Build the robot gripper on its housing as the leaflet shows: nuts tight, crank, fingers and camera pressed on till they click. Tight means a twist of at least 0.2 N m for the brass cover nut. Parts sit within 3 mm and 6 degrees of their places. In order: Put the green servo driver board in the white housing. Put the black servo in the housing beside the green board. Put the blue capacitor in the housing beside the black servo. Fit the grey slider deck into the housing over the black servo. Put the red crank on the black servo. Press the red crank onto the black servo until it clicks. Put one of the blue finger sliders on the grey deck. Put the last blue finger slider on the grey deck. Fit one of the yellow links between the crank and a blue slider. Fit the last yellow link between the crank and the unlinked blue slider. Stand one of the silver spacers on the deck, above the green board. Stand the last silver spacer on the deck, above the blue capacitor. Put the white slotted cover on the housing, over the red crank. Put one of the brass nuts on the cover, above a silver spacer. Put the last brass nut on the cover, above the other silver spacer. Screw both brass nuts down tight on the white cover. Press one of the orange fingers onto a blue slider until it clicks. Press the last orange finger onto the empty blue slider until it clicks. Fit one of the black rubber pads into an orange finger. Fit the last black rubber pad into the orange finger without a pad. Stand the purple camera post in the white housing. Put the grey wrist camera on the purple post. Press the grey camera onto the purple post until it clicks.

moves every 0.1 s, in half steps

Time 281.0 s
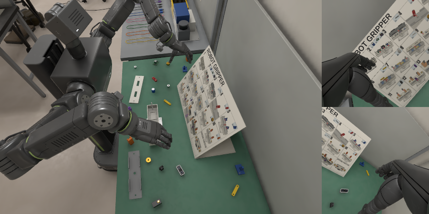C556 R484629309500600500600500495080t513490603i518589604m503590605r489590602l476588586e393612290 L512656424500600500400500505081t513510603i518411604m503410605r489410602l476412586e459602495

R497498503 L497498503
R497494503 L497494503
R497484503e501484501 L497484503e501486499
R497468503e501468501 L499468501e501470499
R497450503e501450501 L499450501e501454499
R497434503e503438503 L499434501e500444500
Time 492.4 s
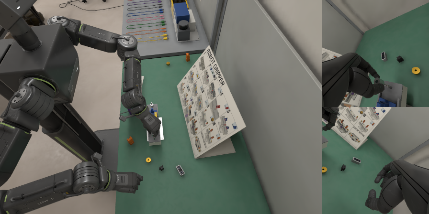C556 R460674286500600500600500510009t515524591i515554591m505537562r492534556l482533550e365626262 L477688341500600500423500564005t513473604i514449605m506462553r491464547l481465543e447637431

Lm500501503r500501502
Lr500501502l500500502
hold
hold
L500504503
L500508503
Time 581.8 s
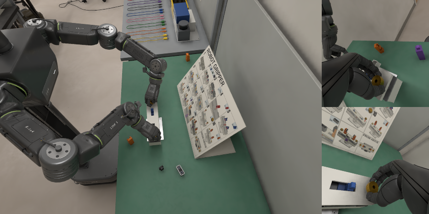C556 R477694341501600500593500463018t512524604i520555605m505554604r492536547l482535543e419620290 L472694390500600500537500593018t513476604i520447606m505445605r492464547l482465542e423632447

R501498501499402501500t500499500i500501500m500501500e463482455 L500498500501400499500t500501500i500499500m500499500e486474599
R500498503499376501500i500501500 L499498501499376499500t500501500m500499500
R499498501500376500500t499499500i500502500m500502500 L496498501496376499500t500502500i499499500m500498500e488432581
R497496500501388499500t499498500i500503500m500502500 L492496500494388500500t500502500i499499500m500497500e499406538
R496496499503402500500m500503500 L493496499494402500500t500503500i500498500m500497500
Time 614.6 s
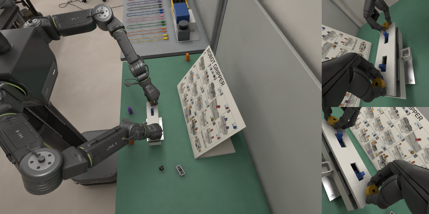C556 R478694342501600501586499552015t510518605i520544606m505546605r492536547l482535543e413617282 L474695389500600500435500576015t512482605i520456605m505454605r491464547l482465543e422616461

Rt517550469i493474483
hold
hold
R503498500499508501500t501542474i493475483m498478484 L504498501500510500500
R494498492499514501500t491512494i494481490m498482489 L503498503501516499500t507452473i493524486m499520486
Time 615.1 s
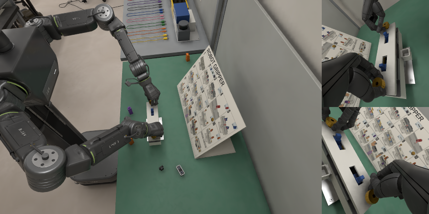C556 R480695344500600501586499551000t529554588i518536601m505539601r492536547l482535543e414617283 L474695389499600500436500577015t513482605i521455606m505454605r491464547l482465543e422616461

R491496489499520501500t490507499i495483491m498485490 L501498501501522499500
R491498489499518501500t491509496i494482489m498484489 L501498501501522499500
R491500492499514501500t491513492i492480487m498481487
Lt502452473m499518488
hold
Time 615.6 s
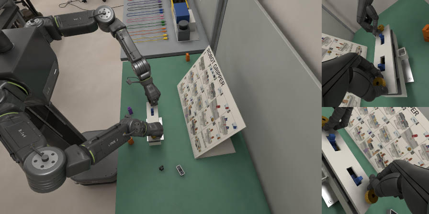C556 R480694344500600501590500543000t528553592i519537604m505540604r492536547l482535543e413618282 L474695389499600500445499583014t517482605i521455606m505456604r491464547l482465543e422618462

Rt491510495i492483488m498482487r500501498l500501499
Rt490504501i493486491m498485491
R496498499500500500500t489498505i494490493m499488493l500501498 L496498499500500500500
Rt488491508i496493495m499492496r500501498
Rt486484511i496498497m499496498l500501499
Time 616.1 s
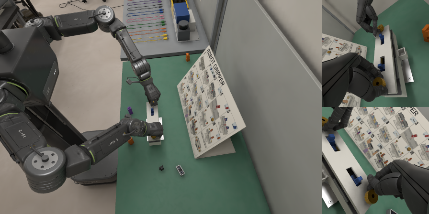C556 R480694344500600501590499543000t531550596i519535602m505540605r492537545l481537541e413618282 L474695389499600500445499583014t517482605i521455606m505455604r491464547l482465543e422618462

Rt485481512i497501499m500499500r499500500l500499501 Lt500452473i493523486
Ri497501498r500499503l501498502
Rt492488505i498499498m500498499r500499504l501498503 Lt500454476i493521488m499517490
R491498489500502500500t492490503i499500499m500499499r500499503 L497498497500488497500t498477494i497510496m500508496
R483496480500504500500t493488503i500505501m500504500r500499502l500499502 L500496497500472497500t501500500i500500501m500501500
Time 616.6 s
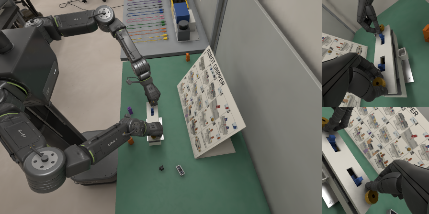C556 R480694344500600501590499543000t524540604i515538601m505542606r492535548l482535543e413618282 L474695389499600500444499583015t516482605i521455606m505455604r491464547l482465543e422618462

R480490477t493486503i499512501m500509500r500499505l500499504 L500496497500462497500t500501500i500499500m500499500
R483486480i500512500m500508499r500499504 L499498499500460497500t500501499i500499499m500499499
R489480483t489485501i501510500 L497498497501468499500t500501499i499498499m500498499
R493474487t486485499i502508501r500500502l500500501 Lt501502499i500496498m500496499
R496470490t484486498i500504501l500500501 L494498500500490500500t499503500i499486499m500488501r500501503l500500502
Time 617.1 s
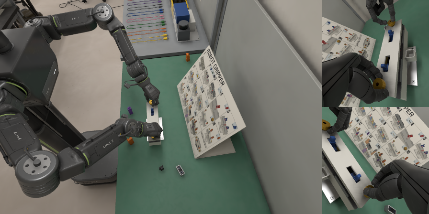C556 R477690341500600501591499541015t516526605i516554603m505553605r492534553l482534548e410617279 L474694388500600501427500568024t516487604i521450605m505450604r491464547l482465543e422614460

R499468496t487493496i499500500r500500502l500500501 L493498501t498501500i499488499l500501503
R499472501t498501500l500500501 L490500507t497497500i499492500r500502506l500502505
Rt503504502r500500501 L487498510t498494500i500498500r500500504
R497488503t504504502l501500501 L487498510r500500503l500500502
Rl501499501 Lt499496500r500500502l501500501
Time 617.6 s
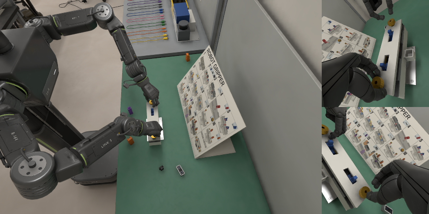C556 R477686341500600501591499541014t513526605i515553602m505552605r492534555l482533549e410615278 L473694389501600500426500568030t513483604i520440605m505441605r492465553l481467548e422614461

Ll501500501
Ll501500501
Rt500501500 Lr500500501l500500501
Ll500500501
Rt500497500i500503500m500503500
R494498500499488499500t500492500i499508500m500508500 L496500501500492500500
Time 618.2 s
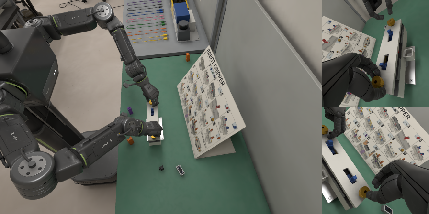C556 R478686341500600501591499542016t513525605i515555602m505554605r492534555l482533550e410615278 L473694390500600500426500568028t513481604i520440605m505441605r492466555l482467550e422614462

R490498499497470500500 L494500503500480500500
R489500497499444501500 L494500503500462500500e503514497
R492498497499422501500 L496498501500448500500
R496496499500408500500m501500500 L499498501499436499500
R500496500501402499500 L500498500500432497500
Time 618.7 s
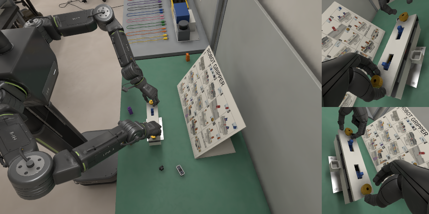C556 R476687340499600499567502574028t513519605i515561603m505560605r492534555l482533550e409613278 L472694390500600501411499545028t513481604i520440605m505441605r492466555l482467550e422616462

R500496503503418497500 L499498501500444497500
L499498501500464497500
R496496504504472499500
hold
L496498501500498500500
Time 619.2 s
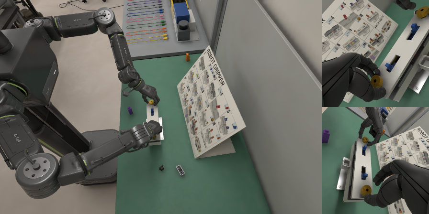C556 R476686340500600500542500591029t513519605i515561603m505560605r492534555l482533550e410618279 L472694390501600500403501526028t513481604i520440605m505441605r492466555l482467550e422619460

hold
R499498501 L499498501
hold
hold
hold
R500502506499500499500
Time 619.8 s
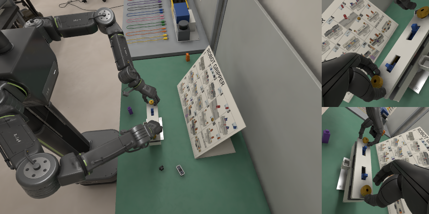C556 R476686340500600500542500591029t513519605i515561603m505560605r492534555l482533550e410619279 L472694390500600501403500526028t513481604i520440605m505441605r492466555l482467550e422619460

R501508507
R501520507
R500530506499500499500
R499536504e509512511
R497536503
